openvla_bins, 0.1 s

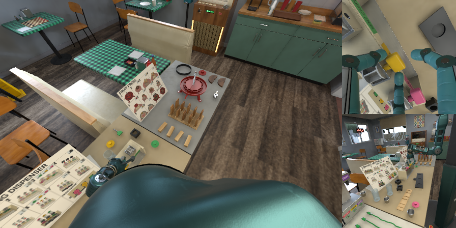R -258 317 721, 6 49 87, -2 87 -49, 50, tips 0 -34 152, 28 16 152, -28 16 152. Base. Head -25 55. Camera 923, 0 -57 -82

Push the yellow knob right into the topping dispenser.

128 128 128 128 128 128 69 128 124 130 134 132 130 122 131 130 128 128 128 128 128
